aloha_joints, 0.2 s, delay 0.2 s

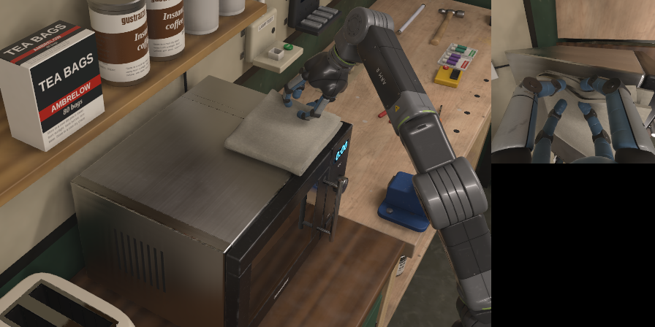R joints 12 26 -86 69 -132 -85 2, 268 -493 325, 36 -35 -86, 5 93 -36, 35, tips 0 -27 146, 26 0 146, -1 24 145, -26 0 146. Camera 702 626 1093, -21 -76 -62, -97 25 3
[0.207, 0.453, -1.500, 1.212, -2.303, -1.476, 0.036, 0.23, 0.000, -0.027, 0.146, 0.026, 0.000, 0.146, -0.001, 0.024, 0.145, -0.026, 0.000, 0.146]

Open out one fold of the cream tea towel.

[0.170, 0.442, -1.522, 1.226, -2.318, -1.472, 0.041, 0.16, 0.000, -0.020, 0.146, 0.020, 0.000, 0.146, 0.000, 0.019, 0.146, -0.022, 0.000, 0.147]
